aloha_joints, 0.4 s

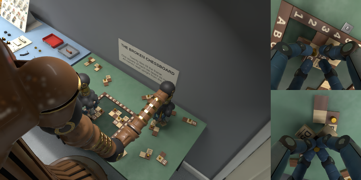R joints 23 14 -20 95 5 -107 -69, 629 -302 76, 1 0 -100, 39 92 0, 7, tips 0 -12 178, 14 0 178, 0 14 178, -13 0 178. L joints -23 -14 -4 122 -1 -108 -82, 387 85 61, 0 0 -100, 31 95 0, 25, tips 0 22 179, 22 0 178, 0 -23 178, -22 0 178. Torso joints 521. Base. Camera -51 -607 1202, 51 39 -77, 63 -77 3
[-0.396, -0.236, -0.065, 2.126, -0.019, -1.885, -1.430, 0.13, 0.000, 0.022, 0.179, 0.022, 0.000, 0.178, 0.000, -0.023, 0.178, -0.022, 0.000, 0.178, 0.396, 0.242, -0.348, 1.653, 0.082, -1.871, -1.206, 0.04, 0.000, -0.012, 0.178, 0.014, 0.000, 0.178, 0.000, 0.014, 0.178, -0.013, 0.000, 0.178, 0.521, 0.000, 0.000, 0.000]

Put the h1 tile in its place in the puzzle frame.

[-0.343, -0.230, 0.024, 2.155, 0.005, -1.921, -1.532, 0.13, 0.000, 0.022, 0.179, 0.023, 0.000, 0.178, 0.000, -0.023, 0.178, -0.023, 0.000, 0.178, 0.242, 0.133, -0.363, 1.786, 0.055, -1.907, -0.648, 0.00, 0.000, -0.002, 0.171, -0.002, 0.000, 0.168, 0.000, -0.004, 0.168, 0.002, 0.001, 0.169, 0.521, 0.000, 0.000, 0.000]
